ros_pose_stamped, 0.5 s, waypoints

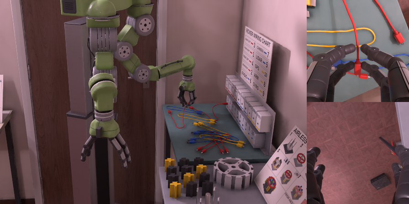R 296 -618 265, 0 0 -100, 100 7 0, 126, tips 18 -74 147, 18 74 147, -18 74 147, -18 -74 147. L 277 429 73, 0 1 -100, -98 19 0, 7, tips 18 12 147, 18 -12 147, -18 -13 147, -18 13 147. Base. Camera 847 -1629 918, -33 87 -37, 93 36 1
right_pose: {position: {x: 0.2964, y: -0.6176, z: 0.2648}, orientation: {x: -0.682, y: -0.732, z: 0.000, w: 0.001}}
right_gripper: {position: 0.1261}
right_thumb: {thumb_x: 0.0184, thumb_y: -0.0738, thumb_z: 0.1467}
right_index: {index_x: 0.0184, index_y: 0.0737, index_z: 0.1467}
right_middle: {middle_x: -0.0184, middle_y: 0.0737, middle_z: 0.1467}
right_ring: {ring_x: -0.0184, ring_y: -0.0737, ring_z: 0.1467}
left_pose: {position: {x: 0.2775, y: 0.4287, z: 0.0732}, orientation: {x: -0.636, y: 0.771, z: 0.004, w: 0.005}}
left_gripper: {position: 0.0072}
left_thumb: {thumb_x: 0.0185, thumb_y: 0.0116, thumb_z: 0.1468}
left_index: {index_x: 0.0184, index_y: -0.0116, index_z: 0.1467}
left_middle: {middle_x: -0.0184, middle_y: -0.0125, middle_z: 0.1469}
left_ring: {ring_x: -0.0184, ring_y: 0.0127, ring_z: 0.1469}
base: {forward: 0.0000, left: 0.0000, turn_left: 0.000}

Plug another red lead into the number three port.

right_pose: {position: {x: 0.2965, y: -0.6175, z: 0.2648}, orientation: {x: -0.682, y: -0.732, z: 0.000, w: 0.001}}
left_pose: {position: {x: 0.3337, y: 0.4355, z: 0.0755}, orientation: {x: -0.483, y: 0.875, z: 0.004, w: 0.011}}
left_gripper: {position: 0.0070}
left_thumb: {thumb_x: 0.0185, thumb_y: 0.0120, thumb_z: 0.1468}
left_middle: {middle_x: -0.0184, middle_y: 0.0004, middle_z: 0.1419}
left_ring: {ring_x: -0.0184, ring_y: -0.0014, ring_z: 0.1419}
base: {forward: 0.0001, left: 0.0001, turn_left: 0.000}
